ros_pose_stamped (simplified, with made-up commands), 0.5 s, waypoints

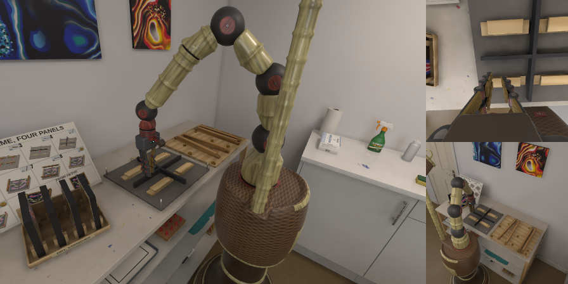R 469 220 970, 0 0 -100, -1 -100 0, 22. Base. Camera -115 752 1515, 42 -79 -45, -86 -51 10
pose: {position: {x: 0.4691, y: 0.2200, z: 0.9696}, orientation: {x: -1.000, y: 0.005, z: 0.000, w: 0.000}}
gripper: {position: 0.0220}
base: {forward: 0.0000, left: 0.0000, turn_left: 0.000}

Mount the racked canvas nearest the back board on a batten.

pose: {position: {x: 0.4821, y: 0.2924, z: 1.0360}, orientation: {x: -0.999, y: 0.041, z: 0.001, w: 0.000}}
gripper: {position: 0.0320}
base: {forward: 0.0001, left: 0.0000, turn_left: 0.000}
